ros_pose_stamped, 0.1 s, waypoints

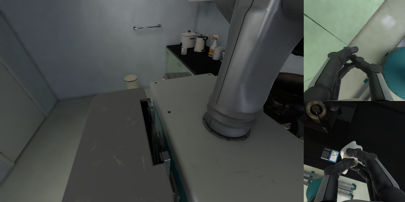R 699 -303 978, 48 11 -87, 36 -93 9, 0, tips 0 -8 144, 23 -10 141, 0 10 148, -23 -7 141. L 429 161 574, 37 -33 -87, -81 -57 -13, 0, tips 0 -2 142, 23 0 145, 0 -11 150, -23 1 145. Base. Camera -84 -117 1422, 12 78 -61, 98 -19 -6
right_pose: {position: {x: 0.6991, y: -0.3025, z: 0.9776}, orientation: {x: -0.948, y: -0.187, z: -0.256, w: 0.006}}
right_gripper: {position: 0.0005}
right_thumb: {thumb_x: 0.0000, thumb_y: -0.0078, thumb_z: 0.1442}
right_index: {index_x: 0.0230, index_y: -0.0099, index_z: 0.1413}
right_middle: {middle_x: 0.0000, middle_y: 0.0104, middle_z: 0.1481}
right_ring: {ring_x: -0.0230, ring_y: -0.0075, ring_z: 0.1408}
left_pose: {position: {x: 0.4287, y: 0.1606, z: 0.5740}, orientation: {x: 0.849, y: -0.460, z: 0.250, w: 0.061}}
left_gripper: {position: 0.0000}
left_thumb: {thumb_x: 0.0000, thumb_y: -0.0016, thumb_z: 0.1415}
left_index: {index_x: 0.0230, index_y: 0.0005, index_z: 0.1447}
left_middle: {middle_x: 0.0000, middle_y: -0.0114, middle_z: 0.1496}
left_ring: {ring_x: -0.0230, ring_y: 0.0005, ring_z: 0.1447}
base: {forward: 0.0000, left: 0.0000, turn_left: 0.000}

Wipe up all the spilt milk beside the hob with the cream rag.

right_pose: {position: {x: 0.7064, y: -0.3112, z: 0.8800}, orientation: {x: -0.948, y: -0.186, z: -0.259, w: 0.005}}
right_gripper: {position: 0.0000}
right_thumb: {thumb_x: 0.0000, thumb_y: 0.0154, thumb_z: 0.1297}
right_index: {index_x: 0.0230, index_y: -0.0128, index_z: 0.1397}
right_middle: {middle_x: 0.0000, middle_y: -0.0098, middle_z: 0.1398}
right_ring: {ring_x: -0.0230, ring_y: -0.0093, ring_z: 0.1396}
left_pose: {position: {x: 0.4286, y: 0.1606, z: 0.5740}, orientation: {x: 0.848, y: -0.460, z: 0.256, w: 0.060}}
left_gripper: {position: 0.0001}
left_thumb: {thumb_x: 0.0000, thumb_y: -0.0131, thumb_z: 0.1342}
left_index: {index_x: 0.0230, index_y: 0.0061, index_z: 0.1417}
left_middle: {middle_x: 0.0000, middle_y: 0.0069, middle_z: 0.1414}
left_ring: {ring_x: -0.0230, ring_y: 0.0061, ring_z: 0.1417}
base: {forward: 0.0001, left: -0.0003, turn_left: 0.000}
